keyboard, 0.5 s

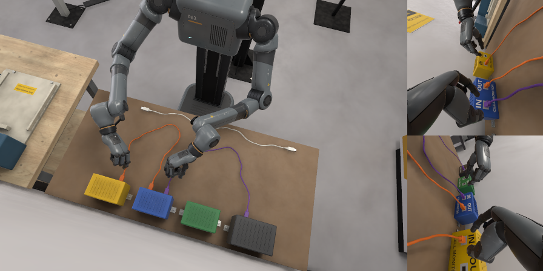R -298 979 253, -19 78 -60, 74 -29 -61, 16, tips 15 23 123, 25 68 125, 6 43 69, -13 40 61. L -69 975 207, -14 77 -62, 95 29 14, 17, tips 15 -23 123, 25 -68 125, 6 -45 69, -13 -42 61. Base. Camera 1085, 5 93 37, 100 -5 0

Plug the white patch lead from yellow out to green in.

R> d2 r8 w48 i4 e16 l2 z2 thumb 1 0 0 index 0 1 0 middle 0 1 3 ring 0 0 3 L> d116 r4 w23 i5 q17 l5 thumb 1 -1 0 index 0 -1 0 middle 0 0 3 ring 0 1 3
